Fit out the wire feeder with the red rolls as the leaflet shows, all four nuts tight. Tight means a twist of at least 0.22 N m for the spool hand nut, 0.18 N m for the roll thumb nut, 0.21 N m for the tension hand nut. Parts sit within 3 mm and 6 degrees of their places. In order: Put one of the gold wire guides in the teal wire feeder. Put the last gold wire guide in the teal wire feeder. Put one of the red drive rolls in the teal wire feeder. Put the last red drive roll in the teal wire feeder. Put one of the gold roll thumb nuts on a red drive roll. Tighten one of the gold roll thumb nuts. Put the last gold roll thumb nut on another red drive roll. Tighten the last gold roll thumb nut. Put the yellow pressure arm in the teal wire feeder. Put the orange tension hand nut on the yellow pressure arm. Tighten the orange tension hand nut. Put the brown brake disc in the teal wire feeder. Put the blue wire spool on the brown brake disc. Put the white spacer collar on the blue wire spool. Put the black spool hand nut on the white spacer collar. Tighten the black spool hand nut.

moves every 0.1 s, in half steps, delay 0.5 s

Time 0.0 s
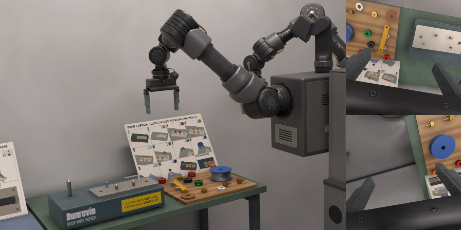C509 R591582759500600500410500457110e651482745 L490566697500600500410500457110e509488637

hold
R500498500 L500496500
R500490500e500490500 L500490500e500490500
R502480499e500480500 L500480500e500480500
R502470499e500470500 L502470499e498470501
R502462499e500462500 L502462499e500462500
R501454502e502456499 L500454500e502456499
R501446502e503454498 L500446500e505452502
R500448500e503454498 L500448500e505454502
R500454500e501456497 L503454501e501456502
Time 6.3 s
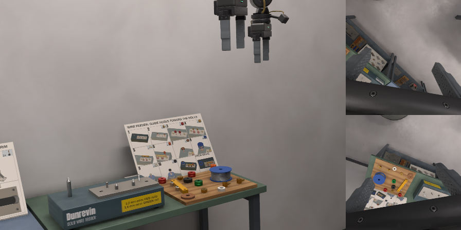C509 R579519660499600500458500409110e634420688 L540504548500600500458500409110e593426515

B559503565
R497500499 B564504567
L499502498 B568505572
B569505574
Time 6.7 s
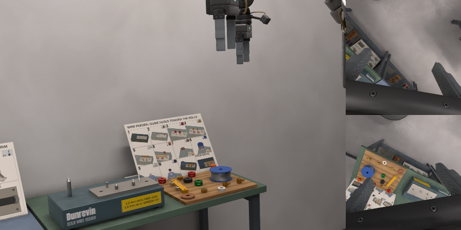C509 R560519654499600500468500405110e615420688 L534504539500600500469500405110e591426511

B571505574
B570505573
B569505572
B566505568
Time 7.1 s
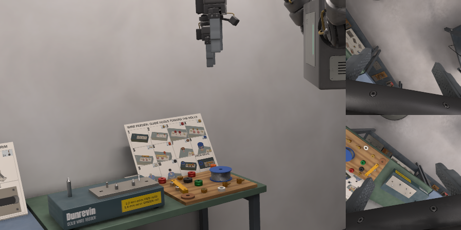C509 R530519638500600500487500401110e579420682 L527503520500600500488500401110e588426505

B563504564
B558504558
B552503553
B545503546
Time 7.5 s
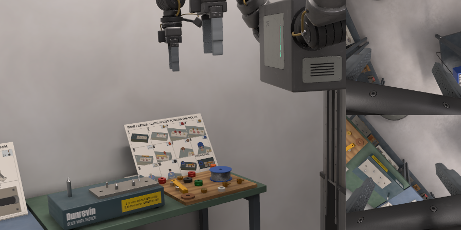C509 R499520613500600500510500400110e538420667 L523504497500600500510500401110e586426496

L504498503 B539502539
B531502530
R503498505 B522502521
L503496505 B513501512
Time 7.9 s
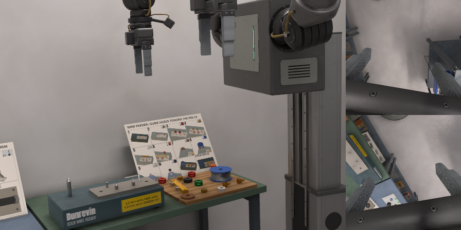C509 R478520586500600500529500404110e504420646 L523504477500600500529500404110e586426488

R504498507
L504496507
hold
hold
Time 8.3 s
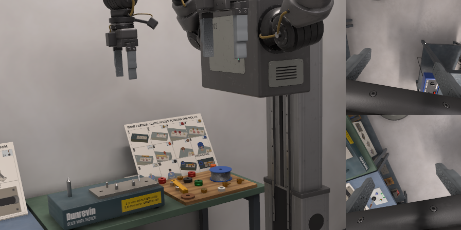C509 R468520568500600500539500408110e486420629 L525504465500600500539500408110e586426483

R499500498
hold
hold
hold
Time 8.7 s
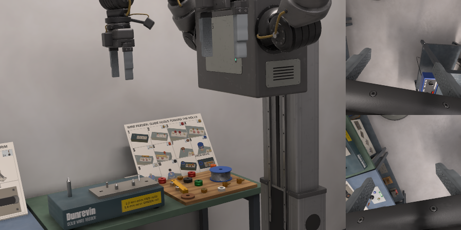C509 R467520567500600500540500408110e483420627 L525504464500600500540500408110e585426482

hold
hold
B500500500
hold
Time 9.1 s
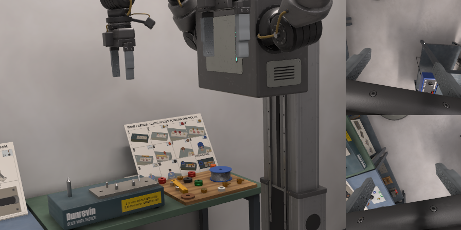C509 R467520567500600500540500408110e483420627 L525504464500600500540500409110e586426482

R502504499499500498500
R504508500500500496500
R507514501498500492500
R509518500497498490500
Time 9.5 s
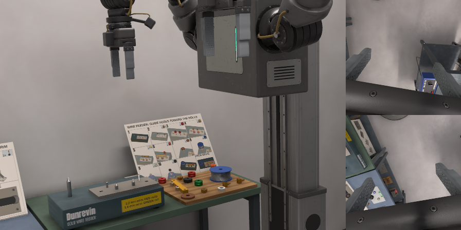C509 R467520567500600500540500408110e483420626 L525504464500600500541500409110e586426482

R512524500498498488500
R513530499497500483500
R518532499497500481500
R522536499496500480500
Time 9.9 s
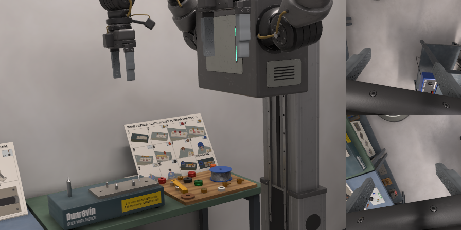C509 R468521567503600499540498408110e481421627 L525504464500600500541500409110e586426482

R525540500494500476500
R528542501493500474500
R532544500493502472500
R535546501494502469500
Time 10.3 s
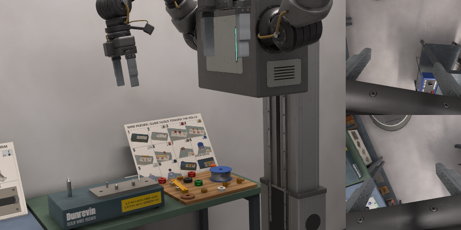C509 R470526567512599498540493409110e476425627 L525504464500600500541500409110e586426482

R539548504492504465500
R541548504491506464500
R544546505491508464500
R544544505490508462500
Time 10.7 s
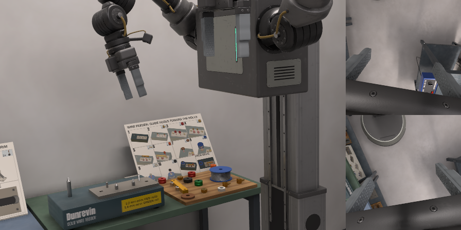C509 R476535566529596494538482409110e465433629 L525504464500600500541500409110e586426482

R548544508489510460500
R549542510490512457500
R547540511492516456500
R545538511492518456500
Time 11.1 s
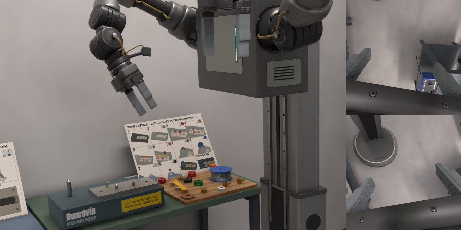C509 R484545567551585488529469409110e453447633 L525504464500600500541500409110e586426482

R544536514492520456500
R544534517494522456500
R541534521495526455500
R538532523497528454500
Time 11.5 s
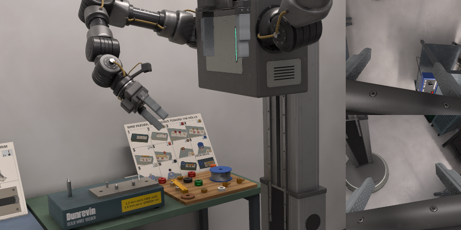C509 R494554568572566477511457410110e441467639 L525504464500600500541500409110e586426482

R534532524497530454500
R532534528498532455500
R528536535504532457500
R526538538506534458500e545614594
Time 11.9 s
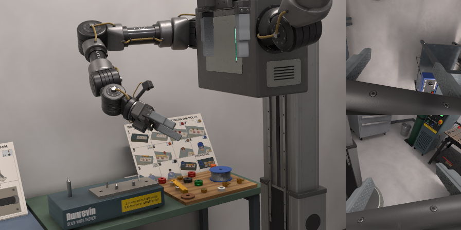C509 R503562571584539463483453413110e435492650 L525504464500600500541500409110e586426482

R523538542506536458500
R520542548509538458500
R519544556513538461500
R521546562515538462500
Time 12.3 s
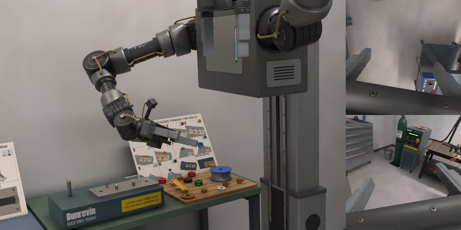C509 R511570578581508441447466422110e439524669 L525504464500600500541500409110e586426482

R522548568517538465500e585558604
R523550574520538466500e590544604
R524550580524538469500e589530599
R531552585526536469500e586516594
